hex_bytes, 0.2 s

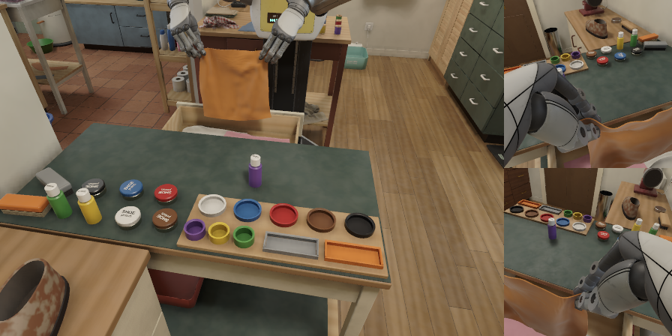R -161 354 1019, 43 90 -8, -18 0 -98, 0, tips 17 42 136, 25 54 136, 6 52 136, -11 52 131. L 42 353 983, -47 88 8, 18 0 98, 0, tips 18 -45 134, 25 -59 136, 7 -57 134, -11 -53 131. Base. Camera 1376, 0 63 78, 100 0 0

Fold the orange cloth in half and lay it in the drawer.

800800800800800800FFF800800800800800800800800800800800800800800800800800800FFF80D7FF802800800800800800800800800800800800800
